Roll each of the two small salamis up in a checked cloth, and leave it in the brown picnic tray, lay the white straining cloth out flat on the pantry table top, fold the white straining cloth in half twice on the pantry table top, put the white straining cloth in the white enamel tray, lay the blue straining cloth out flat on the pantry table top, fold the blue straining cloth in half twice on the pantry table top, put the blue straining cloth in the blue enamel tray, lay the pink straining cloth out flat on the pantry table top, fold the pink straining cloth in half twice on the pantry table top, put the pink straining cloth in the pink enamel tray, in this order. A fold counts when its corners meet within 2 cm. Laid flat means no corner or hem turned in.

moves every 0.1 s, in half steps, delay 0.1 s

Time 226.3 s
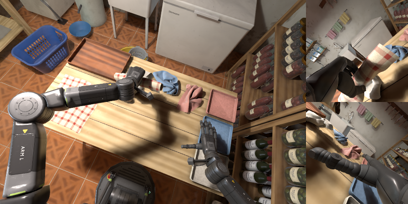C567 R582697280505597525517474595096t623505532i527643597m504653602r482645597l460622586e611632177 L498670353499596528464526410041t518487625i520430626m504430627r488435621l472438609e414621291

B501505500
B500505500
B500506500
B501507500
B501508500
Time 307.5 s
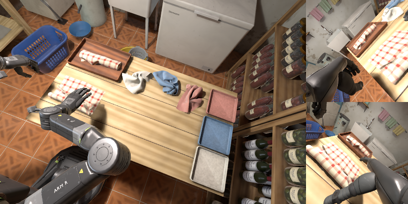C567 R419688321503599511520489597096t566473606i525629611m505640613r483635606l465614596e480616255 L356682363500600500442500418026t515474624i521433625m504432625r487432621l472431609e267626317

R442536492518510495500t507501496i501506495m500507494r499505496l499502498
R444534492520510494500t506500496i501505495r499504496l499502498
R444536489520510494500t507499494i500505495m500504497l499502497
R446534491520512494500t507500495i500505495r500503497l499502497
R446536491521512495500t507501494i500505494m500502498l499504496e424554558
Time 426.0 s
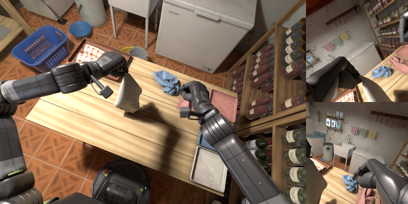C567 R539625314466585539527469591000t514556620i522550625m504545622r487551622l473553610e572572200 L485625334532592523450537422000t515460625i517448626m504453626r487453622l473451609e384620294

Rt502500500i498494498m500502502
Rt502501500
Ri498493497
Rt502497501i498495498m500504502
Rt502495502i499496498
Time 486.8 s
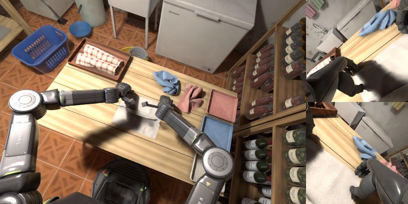C567 R532711331500600497527503596040t515519625i521575626m504574625r487575621l472577609e566627248 L479711347499600499463499407041t515481625i521425625m504425625r488426622l472423609e398638300

hold
R500504497
Ri500500499 Li500501500
hold
Rt500506500i500495500m500496501r500495500l500494500 Lt500493500i500505500m500505500r500505500l500506500
Ri500496500m500496500 Lt500494500
Ri500496500m500496500r500495500l500494500 Lt500494500i500505500m500505500r500505500l500506500
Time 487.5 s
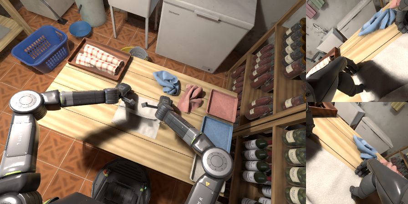C567 R532711331500600498527501596040t515519625i521574625m504574625r487575621l472577609e566628249 L479711347499600500463499407040t515481625i521426625m504426625r488426622l472423609e398638300

Rt500506499i500495500m500495500r500495500l500495500 Lt500495500i500505500m500505500r500505500l500505500
Rr500495500l500495500 Lt500495500i500505500m500505500r500505500l500505500
Ri500496500m500496500r500495500l500495500 Lt500495500i500505500m500505500r500505500l500505500
Rt500504500i500495500m500496500r500495500l501495500 Lt500495500i500505500m500505500r500505500l500505500
Ri500495500m500496500r500495500l501495500 Lt500495500i500505500m500505500r500505500l500505500
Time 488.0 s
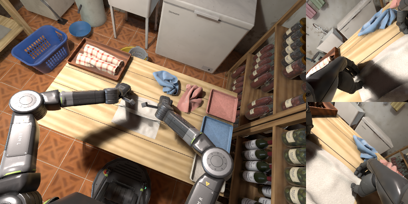C567 R532711331500600498527502596024t515528624i521568625m504566625r487565622l472567609e566628249 L479711347499600500463499407022t515471625i521433625m504435625r488435622l472433609e398638300

Ri500495500m500496501r500495500l500495500 Lt500494500i500505500m500505500r500505500l500504500
Rt500504500i500494499m500496500r500495500l500496500 Lt500494500i500505500m500505500r500505500l500504500
Ri500494499m500496500r500495500l500496500 Lt500494500i500505500m500505500r500505500l500504500
Rt500504500i500494500m500496500r500495500l500495500 Lt500494500i500505500m500505500r500505500l500504500
Rt499505500m500496500r500495500 Lt500494500i500506500m500505500r500506500l500504500
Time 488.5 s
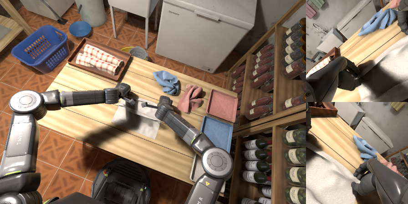C567 R532711331500600498527502596014t516532624i521561625m504560625r487558622l472560609e566628249 L479711347499600500463499407007t515464625i521440626m504442625r488443622l472440609e398638300

Ri500496500m500496501r500495500l500495500 Lt500492499i500506500m500505500r500506500l500504500
Rt499505500i500494500m500496501r500495500l500495500 Lt500492499i500506500m500506500r500506500l500504500
Rt500505500i500494500m500496500r500495500l500495500 L501504496i500507499m500506499r500505500l500504500
Rt500506500i500494500m500495500r500495500l500495500 Lt500497499i500508498m500507499l500505500
Rt500506500i500492499m500495500 Lt500490497i499507498m501504498l500505500
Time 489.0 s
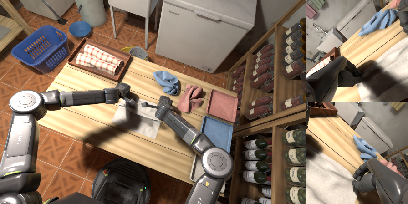C567 R532711331500600498527502596002t515537625i521555626m504553625r487550622l472552609e566628249 L479711347499600500463499407000t515461626i521445627m504448627r488451622l472446609e398638300

Rt500508500i500492498m500495500 Lt501482494i499510496m501505497
Rt500507498i500494498m500498499 Lt502474491i498513495m501506496
Rt501515494i499490496m500495497 Lt502474490
Rt502525491i498485494m500491496
Rt502527490i498484493
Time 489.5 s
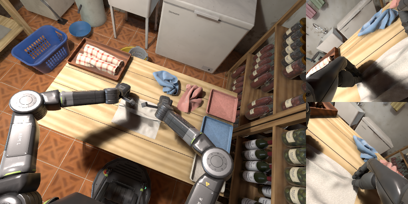C567 R532711331500600498527502596000t515537626i522553626m504552626r487547622l472549609e566628249 L479711347499600500463499407000t515460626i521446627m504448626r488453622l472451609e398638300

Ri498484494m501491496
hold
hold
Rt502524491
hold
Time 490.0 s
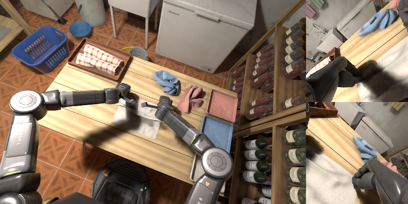C567 R532711331500600498527502596000t515541625i521546624m503551627r487547622l472549609e566628249 L479711347499600499463499407000t515460626i521446627m504448626r488453622l472451609e398638300

R503502497 L499502499
R501494496500500500500t502524491 L499494499e501490501
R503484494 L499484499500500500500
R504472496503500500500 L501470499503500500500
R501462496504500498500 L501460499504500498500
R500458494506500497500 L501458499504500498500
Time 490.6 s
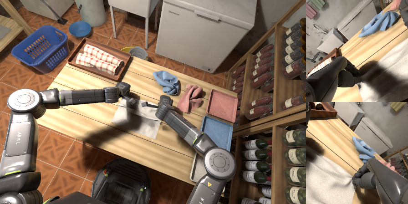C567 R532708331500600499527501596000t515541626i521548625m503551627r487547622l472549609e567626248 L479707347499600500463500407000t515460626i521446627m504448626r488453622l472451609e398636300

R497460494507500498500e504472496 L500462500504500498500
R498462496506500500500 L501464501506500497500
R500464494504500498500 L501464501506500497500
R500472494503500500500 L500472500504500498500
R500480497503500500500 L500480500503500500500
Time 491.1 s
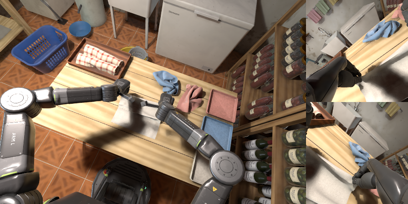C567 R532698330502600504527496596000t515541626i521548625m503551627r487547622l472549609e568620246 L479698348502600504463505407000t515460626i521446627m504448626r488453622l472451609e396633299

L500490497
hold
hold
hold
hold
hold
hold
R500498497
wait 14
R500486494 L500486497
R500474492 L500472494
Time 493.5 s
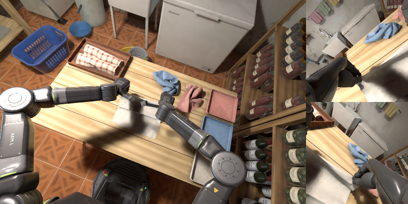C567 R532697330502600504527495596000t515541626i521548625m503551627r487547622l472549609e569619245 L479697348502600505463505407000t515460626i521446627m504448626r488453622l472451609e395632299

R500460489 L500458492e494474497
R499454486 L497452489
R499450486 L497450489
R498452487 L497452489
R498450487 L498450490
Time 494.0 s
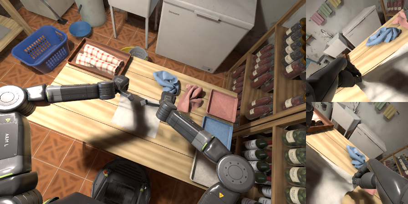C567 R532688328502600505527495596000t515541626i521548625m503551627r487547622l472549609e571614242 L479688346502600505463505407000t515460626i521446627m504448626r488453622l472451609e393627299

R498454485e501468487 L498452487
R496458478e502470486 L496460480
R493464472 L492466473500502500500
R490474464500502500500 L489474465
R487484458 L488482459500502500500e483488492
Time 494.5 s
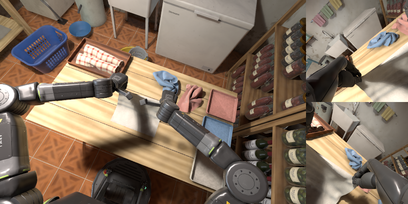C567 R531678324502600505527495596000t515541626i521548625m503551627r487547622l472549609e572607238 L478678344502600505463505407000t515460626i521446627m504448626r488453622l472451609e390622297

R488496457500502500500 L487498458500502500500e483490492
R488508459500502500500 L488508459e484498494
R491522462 L491520459500504500500
R494528465 L493526463
R496522472 L493524472
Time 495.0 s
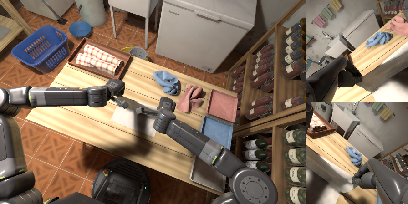C567 R527678314502600505529495596000t515541626i521548625m503551627r487547622l472549609e575605235 L475677333502600506461506408000t515460626i521446627m504448626r488453622l472451609e386621295

R496514480 L496516480
R500506489 L498508490
R500502494
hold
hold
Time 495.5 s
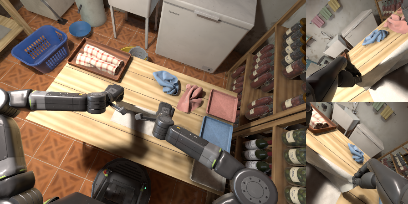C567 R527681310502600505529495596000t515541626i521548625m503551627r487547622l472549609e576607235 L474681329502600505460506408000t515460626i521446627m504448626r488453622l472451609e384624295

hold
hold
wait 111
R503496508 L503496508
R508496521 L505496521
R510496534e489500512 L508496535
